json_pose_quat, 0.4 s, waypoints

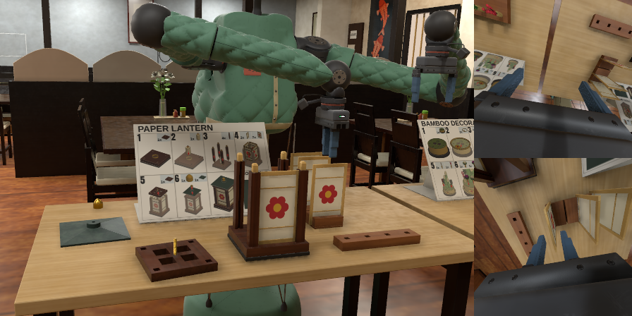R 705 6 219, 0 0 -100, -100 1 0, 30. L 687 346 366, 0 0 -100, 0 -100 0, 110. Base. Camera 1858 -631 473, -93 30 -21, 30 95 3
{"right": {"position": [0.705, 0.006, 0.219], "rotation": [0.000, 0.703, -0.711, 0.000], "gripper": 0.030}, "left": {"position": [0.687, 0.346, 0.366], "rotation": [0.001, 1.000, 0.000, -0.001], "gripper": 0.110}, "base": [0.000, 0.000, 0.000]}

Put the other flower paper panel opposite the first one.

{"right": {"position": [0.704, 0.008, 0.154], "rotation": [-0.001, 0.700, -0.714, -0.001]}, "left": {"position": [0.688, 0.346, 0.366]}}
